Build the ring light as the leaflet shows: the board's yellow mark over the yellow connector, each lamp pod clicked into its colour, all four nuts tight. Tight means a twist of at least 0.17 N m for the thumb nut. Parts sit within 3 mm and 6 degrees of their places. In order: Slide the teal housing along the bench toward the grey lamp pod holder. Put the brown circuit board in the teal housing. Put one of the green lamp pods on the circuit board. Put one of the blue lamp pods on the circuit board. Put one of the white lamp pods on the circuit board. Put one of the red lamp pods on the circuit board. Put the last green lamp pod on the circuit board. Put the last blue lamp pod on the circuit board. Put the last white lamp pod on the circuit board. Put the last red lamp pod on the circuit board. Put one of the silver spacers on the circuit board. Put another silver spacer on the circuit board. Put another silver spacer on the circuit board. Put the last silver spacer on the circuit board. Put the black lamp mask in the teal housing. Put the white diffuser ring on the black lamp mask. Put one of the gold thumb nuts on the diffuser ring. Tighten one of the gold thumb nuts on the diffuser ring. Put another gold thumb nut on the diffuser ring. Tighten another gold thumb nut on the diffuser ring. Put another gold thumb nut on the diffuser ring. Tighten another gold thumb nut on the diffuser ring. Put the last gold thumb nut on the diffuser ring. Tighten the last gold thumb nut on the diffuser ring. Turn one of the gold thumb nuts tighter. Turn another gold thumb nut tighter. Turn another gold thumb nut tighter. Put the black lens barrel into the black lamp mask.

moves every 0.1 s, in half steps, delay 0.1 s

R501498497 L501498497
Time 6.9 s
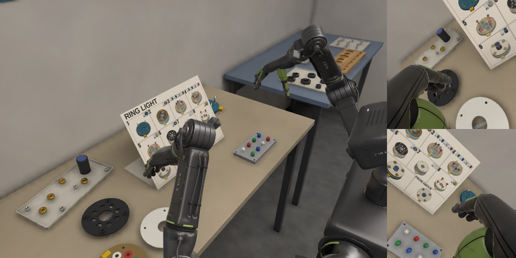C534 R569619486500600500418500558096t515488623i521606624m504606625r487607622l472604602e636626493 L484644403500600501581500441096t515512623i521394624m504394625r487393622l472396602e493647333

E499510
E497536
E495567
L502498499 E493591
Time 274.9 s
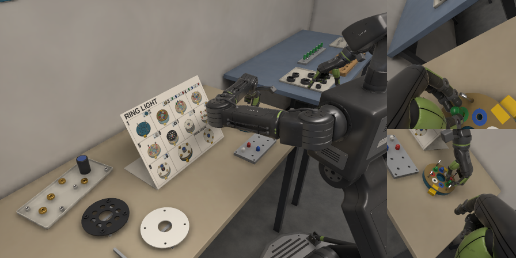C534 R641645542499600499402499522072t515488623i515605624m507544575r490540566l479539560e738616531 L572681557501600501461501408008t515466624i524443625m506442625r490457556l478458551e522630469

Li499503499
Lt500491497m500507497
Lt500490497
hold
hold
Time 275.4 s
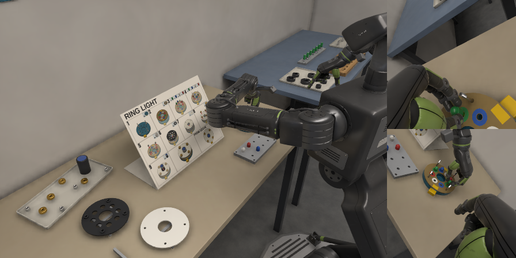C534 R641645542499600499402499522072t515488623i515605624m507544575r490540566l479539560e738616531 L572681557501600501461501408008t515466624i524443625m507442625r490457556l478458551e522630469

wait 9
L498496499
L496496500
L496498500
L497502498
L497504498
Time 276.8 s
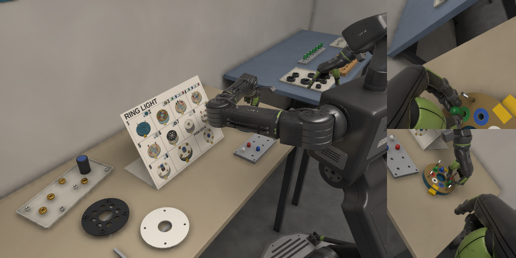C534 R641645542499600499402499522072t515488623i515605624m507544575r490540566l479539560e738616531 L571681557501600501461501408008t515466624i524443625m507442625r490457556l478458551e522630469

L499504497m499508496
L499504497
L499508497
L498508499
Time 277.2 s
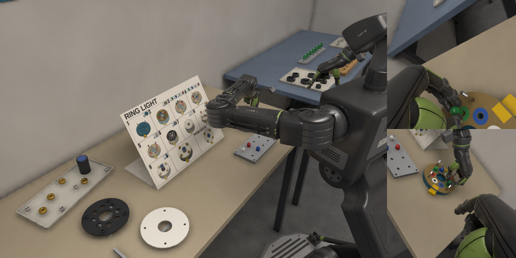C534 R641645542499600499402499522072t515488623i515605624m507544575r490540566l479539560e738616531 L571682557501600501461502408008t515466624i524443625m506442625r490457556l478458551e522631469

L499506497
L499506494
L498508496
L498506499
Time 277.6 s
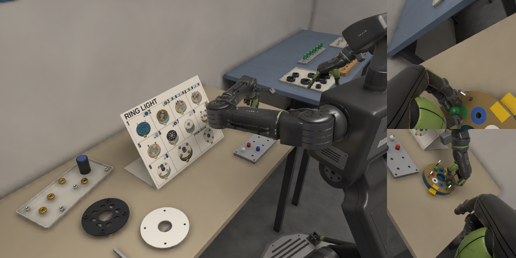C534 R641645542499600499402499522072t515488623i515605624m507544575r490540566l479539560e738616531 L571684557501600501461502408008t515466624i524443625m506443625r490457556l478458551e522632468

hold
hold
L499498497
hold
hold
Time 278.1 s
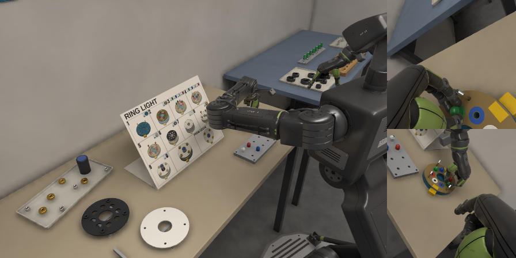C534 R641645542499600499402499522072t515488623i515605624m507544575r490540566l479539560e738616531 L571684557501600501461502408008t516466624i524443625m506443625r490457556l478458551e523632469

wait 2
Lt499495499i500501500m500503499
Lt500501500i500501500m500501500
Lt500502500i500498500m500498500
Lt500504500i500496500m500496500
Lt500508500i500490500m500490500r500501502l500501501
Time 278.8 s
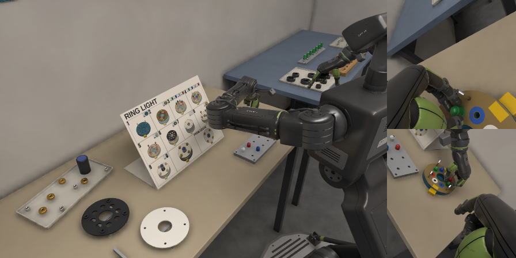C534 R641645542499600499402499522072t515488623i515605624m507544575r490540566l479539560e738616531 L571684557501600501461501408012t516468624i524442625m506441625r490457556l478458551e523632469

Li500490500m500490500r500503503l501503503
Lt500504500i500494500m500494500r500502506l501502505
Lr500501504
Lt499500500l500500502
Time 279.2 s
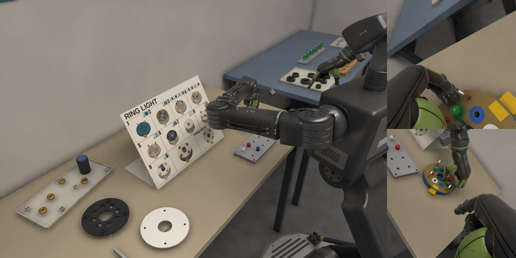C534 R641645542499600499402499522072t515488623i515605624m507544575r490540566l479539560e738616531 L571684557501600501461501408028t516475624i524432625m506431625r490460561l479461555e522632468

Lr500500502l500500502
L498494499
L498488499r500500502l500500502
L499476497r500500502l500500502
L499462497r500500502
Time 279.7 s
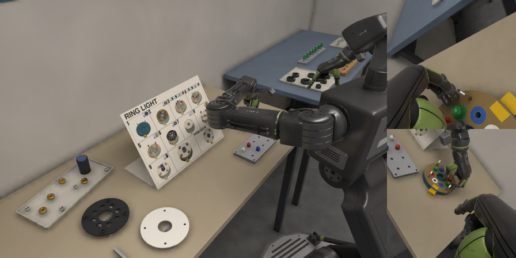C534 R641645542499600499402499522072t515488623i515605624m507544575r490540566l479539560e738616531 L571683557501600501461502408028t515475624i524432625m506431625r490460563l479461557e522632469

L498454492500502500500r500500502l500500502
L497456482500506500500
L497470467500514500500
L498484451500524500500
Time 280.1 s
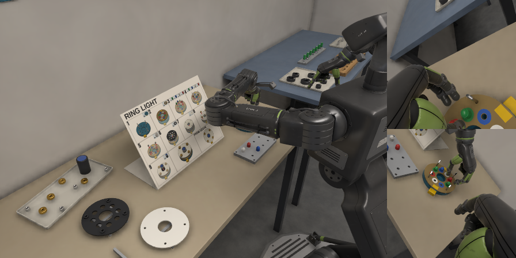C534 R641645542499600499402499522072t515488623i515605624m507544575r490540566l479539560e738616531 L571675556500600501459502409028t515475624i524432625m506431625r490460566l478461560e521628468

L497492441500530500500
L496496436498532499500
L498498432498532499500
L497500431498532499500e479500458
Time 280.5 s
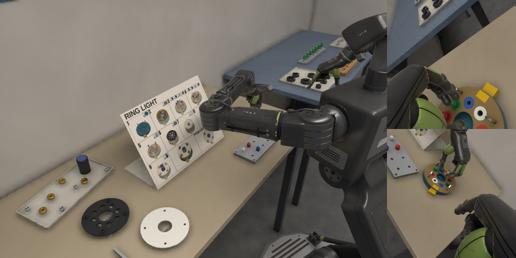C534 R641645542499600499402499522072t515488623i515605624m507544575r490540566l479539560e738616531 L570673544500600501441501419028t515475624i524432625m506431625r490460566l478461560e516628460

L497498431499534502500
L497498431499534502500
L497498431498532499500
L494498432498532499500
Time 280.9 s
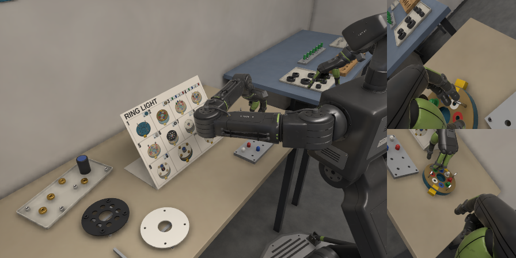C534 R641645542498600499402499522072t515488623i515605624m507544575r490540566l479539560e738616531 L570673529500600501422501437028t515475624i524432625m506431625r490460566l478461560e512629450

L494498432498532499500
L496498433498532499500
L495498435497532501500
L495496435497534501500
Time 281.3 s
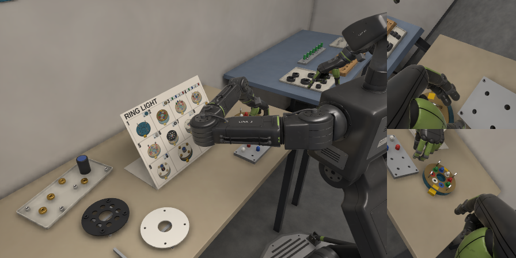C534 R641645542499600499402499522072t515488623i515605624m507544575r490540566l479539560e738616531 L568673514501600500409501458028t515475624i524432625m506431625r490460566l478461560e509630441

L495496435500534500500
L496498433500532500500
L497500438497530501500
L498504451497526501500e496494481
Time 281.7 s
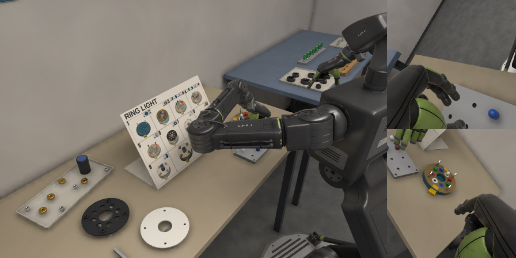C534 R641645542499600499402499522072t515488623i515605624m507544575r490540566l479539560e738616531 L567672499500600500402500482028t515475624i524432625m506431625r490460566l478461560e507630433

L500514467498518499500
L500526478500508500500
L500530486
L500524493
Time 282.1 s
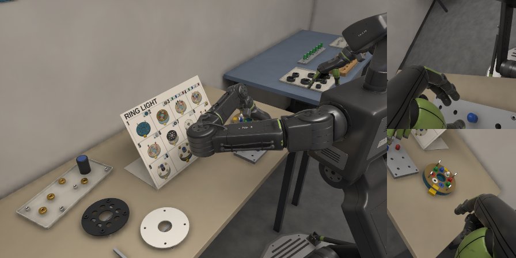C534 R641645542499600499402499522072t515488623i515605624m507544575r490540566l479539560e738616531 L566676491500600500400500496028t515475624i524432625m506431625r490460566l478461560e507631429

L499514497
hold
L501500498
hold
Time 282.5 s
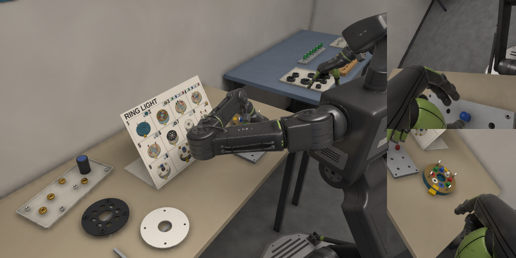C534 R641644542499600499402499522072t515488623i515605624m507544575r490540566l479539560e738616531 L566680491500600499400500496028t515475624i524432625m506431625r490460566l478461560e507632428

L501500498500502500500
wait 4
L500498500
hold
hold
hold
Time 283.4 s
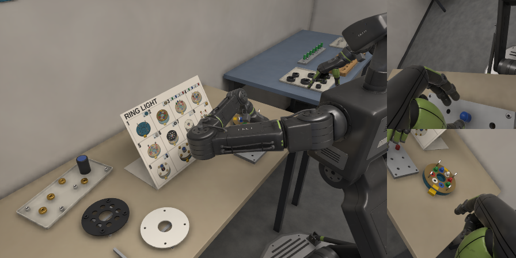C534 R641645542499600499402499522072t515488623i515605624m507544575r490540566l479539560e738616531 L566680491500600499400500497028t515475624i524432625m506431625r490460566l478461560e507632429

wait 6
L499504497
L497508498
L495516497
L495522497
L496520500
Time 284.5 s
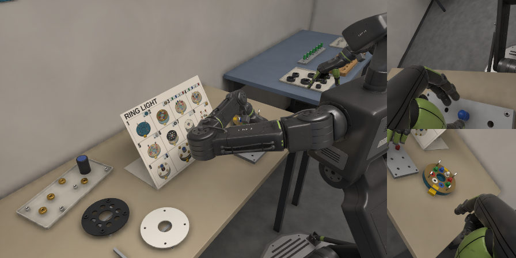C534 R641645542499600499402499522072t515488623i515605624m507544575r490540566l479539560e738616531 L566682491500600499400500497028t515475624i524432625m506431625r490460566l478461560e507633428

L498516499
L499514497
L499510497
hold
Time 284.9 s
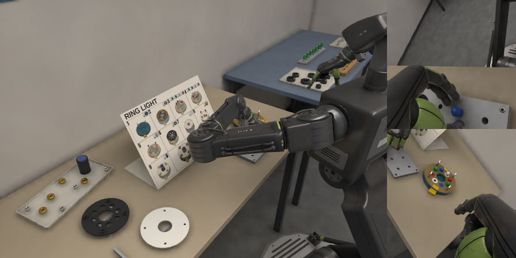C534 R641645542499600499402499522072t515488623i515605624m507544575r490540566l479539560e738616531 L565686491500600499400500497028t515475624i524432625m506431625r490460566l478461560e507635428

hold
hold
Lt500496500i500505500m500505500
hold
Lt500496500i500505500m500505500
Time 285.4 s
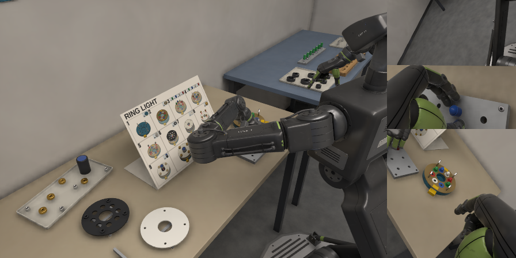C534 R641645542499600499402499522072t515488623i515605624m507544575r490540566l479539560e738616531 L565687491500600499400500497024t515473624i524434625m506434625r490460566l478461560e507635428

Lt500497500i500505500m500505500
Lt500497500i500505500m500505500
Lt500497500i500505500m500505500
Lt500497500i500505500m500505500
